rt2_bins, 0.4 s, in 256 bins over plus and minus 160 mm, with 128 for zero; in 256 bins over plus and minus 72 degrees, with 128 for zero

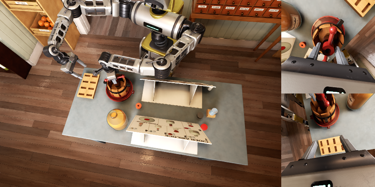R 486 -291 1084, -15 41 -90, 94 35 0, 76. L 418 -108 1037, 0 0 -100, -75 -66 0, 48. Base. Camera 717 320 1922, -30 -24 -92, -50 87 -7

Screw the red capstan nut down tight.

0 128 128 128 128 128 128 79 128 128 132 128 128 128 149 128 128 128
